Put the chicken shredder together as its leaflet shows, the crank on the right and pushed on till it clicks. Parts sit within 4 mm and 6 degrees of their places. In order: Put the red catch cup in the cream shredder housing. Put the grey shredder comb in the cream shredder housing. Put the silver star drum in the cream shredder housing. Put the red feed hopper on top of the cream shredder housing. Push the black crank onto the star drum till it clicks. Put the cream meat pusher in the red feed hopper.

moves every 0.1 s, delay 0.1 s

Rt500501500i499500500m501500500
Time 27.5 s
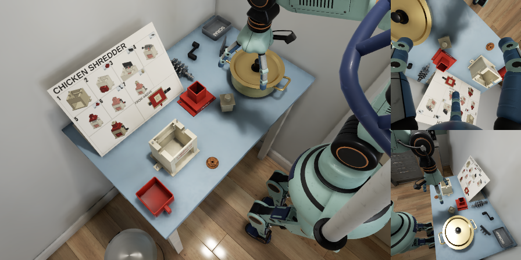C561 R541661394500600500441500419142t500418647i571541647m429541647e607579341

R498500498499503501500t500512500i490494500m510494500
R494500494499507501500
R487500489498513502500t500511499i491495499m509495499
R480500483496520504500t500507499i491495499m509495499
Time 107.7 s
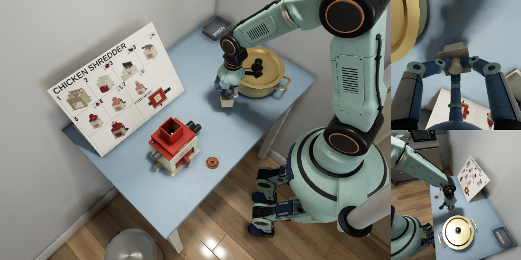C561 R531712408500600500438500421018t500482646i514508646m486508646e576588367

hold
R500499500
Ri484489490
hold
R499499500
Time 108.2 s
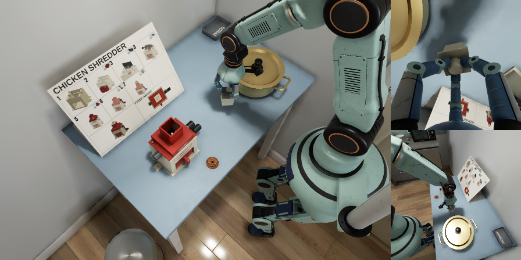C561 R531710408500600500438500422018t500482646i514508646m486508646e578587366

R493495498501498501500
R486490494501496502500
R475484489501493502500
R466479486502489502500
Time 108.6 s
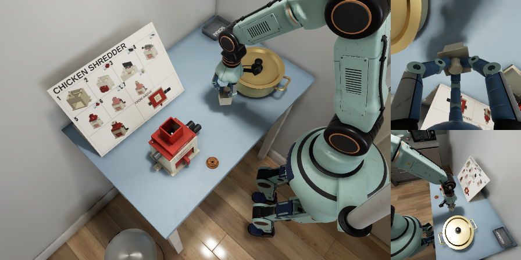C561 R528708406499600500440500420018t500482646i515508646m486508646e578587365

R460476485502488503500
R458473484501488504500
R459472483501487504500t500514493i483488489m517491490
R460471481502487504500t500513494i484488490m515492491
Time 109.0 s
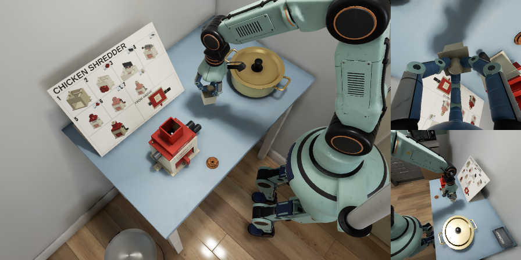C561 R511697400495600503455500411018t500482646i515508646m486508646e577586362

R465472478502487504500t500515492i482487488m518491489
R471472474501487504500t500514494i484488490m516492491
R480472467501488504500t500515493i482487488m517491490
R487473460500488504500t500514494i483488489m516491491
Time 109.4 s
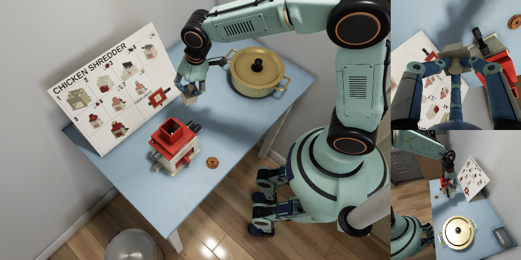C561 R496685391489599504474501404018t500482646i515508646m486508646e576586358

R489473458500487504500t500514493
R489474458500487504500t500516492i480487487m518490489
R489474458500488504500t500518491i478486485m520488487
R489475460500488503500t500519490i477485484m521488486
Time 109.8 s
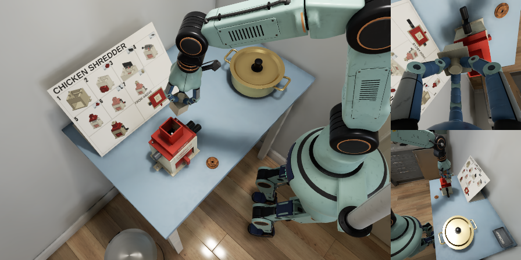C561 R490673372482598503492501400018t500482646i515508646m486508646e581584353

R491485468500490503500t500516492i480487487m518489489
R493496478500494502500t500518491i479485485m520489487
R497504489499497501500t500516492i480486487m518490489
R500507497t500513494i484488490m514492492
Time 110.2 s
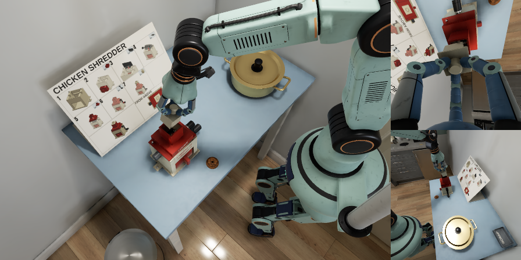C561 R486666358478598501506503400018t500482646i515508646m486508646e583583351

R501505501
hold
hold
hold
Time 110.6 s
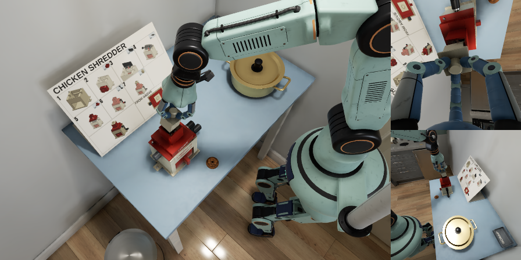C561 R486668358478597500507502400018t500482646i515508646m486508646e583583351

R500503499501501500500
R500506498
R501506498501501500500
R503504500
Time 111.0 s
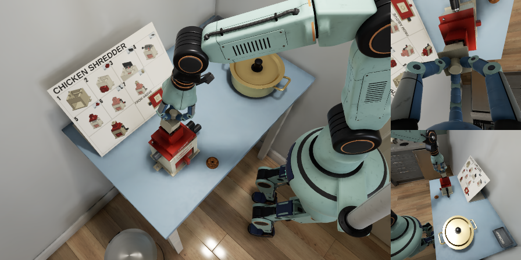C561 R486669357478597501507502400018t500482646i515508646m486508646e583583351

R503503500500501499500
R500502499500501496500
R496504499500500493500
R494506500500500492500
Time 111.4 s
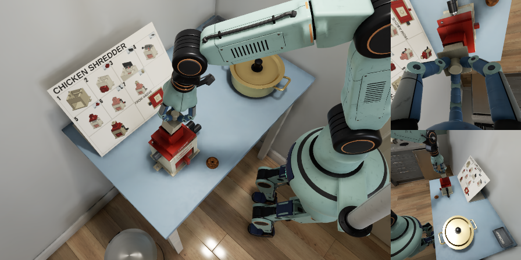C561 R486671357482598502505503400018t500482646i515508646m486508646e582584351

R492506500500500491500
R491505499501500491500
R492506500501500492500
R494508501500500493500
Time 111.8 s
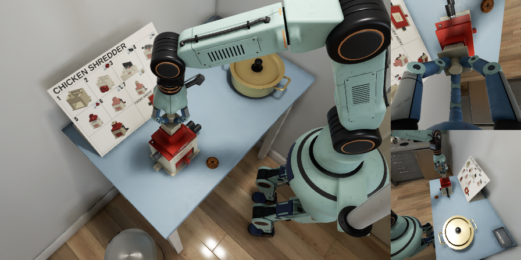C561 R483674357495600502506503400018t500482646i515508646m486508646e571588351

R496512501500500495500
R497515500500500497500
R499517499
R501516499
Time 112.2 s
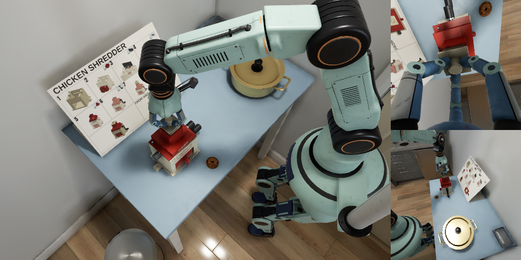C561 R482678357502600502506502400018t500482646i515508646m486508646e564591351

R501512499
R501507499
Rt501514493m513491492
Rt501515492i483488489m514490491
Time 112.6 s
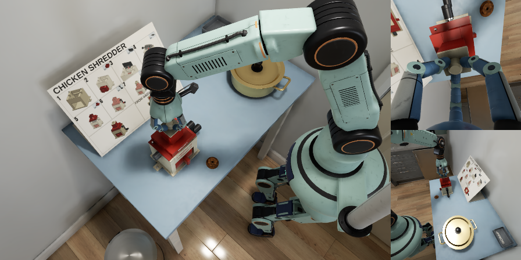C561 R482684357502600502506502400018t500482646i515508646m486508646e563592351

Rt501517492i481487488m517489490
Rt501519491i479486486m519488488
Rt500515493i483488489m516490491
Rt500505498i494496497m505497497
Rt500499500i501500500m499501500
Rt500497500i503502500m497502500
Rt500495500i504502500m496502500
Rt500491500i509506500m491506500
Ri510507500m489507501
Rt500496500i510507500m489507501
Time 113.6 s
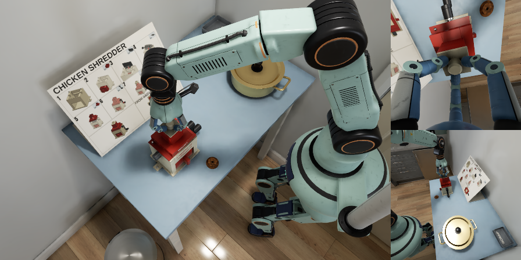C561 R482684356502600502506502400028t500476646i518510646m482510646e563592351

Ri507505500m492505501
R499497500t500501500i501500500m494504501
R499492500i497498500m499501500
R499485500m503498500
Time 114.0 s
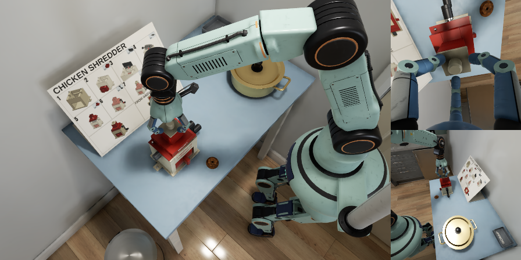C561 R482683357502600502506502400046t500471646i528516646m472516646e563592351

R501480500t500491500i505503500m497502500
R504476500t500479500i517510500m486508500
R509473499t500477500i520512500m482510500
R514472499i515509500
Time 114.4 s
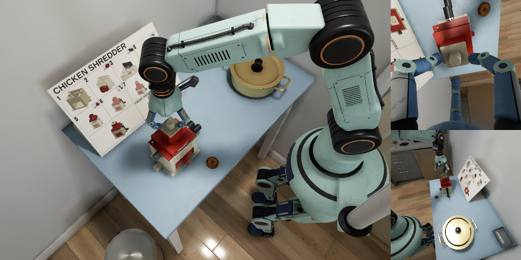C561 R482675357501600502506502400056t500464647i530517646m469518647e566590351

R518472499
R520473499m497502500
R520474499
R515480499
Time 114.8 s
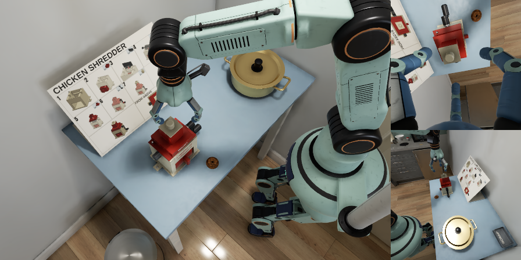C561 R490663356501600502506502400088t500448647i545526646m455526646e575586350

R508488500
R503495500
R501499500
hold
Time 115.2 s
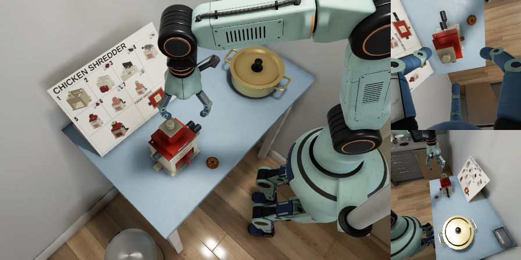C561 R494657356501600502506502400088t500448646i545526646m455526647e580584350

hold
hold
hold
hold
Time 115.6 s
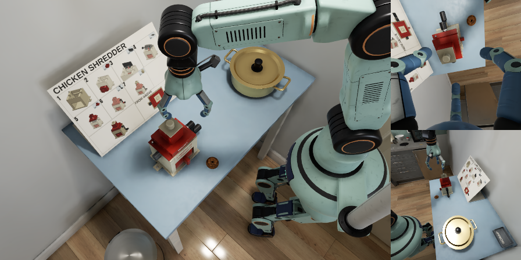C561 R494657356502600502506502400088t500448646i545526646m455526647e580584350

hold
hold
hold
hold
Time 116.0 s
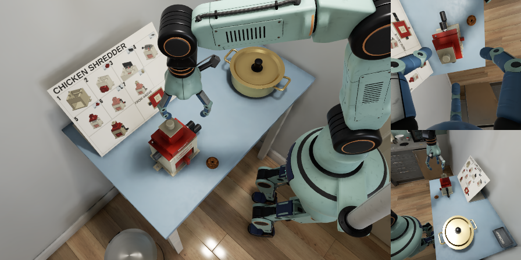C561 R494657356502600502506502400088t500448646i545526646m455526647e580584350

done
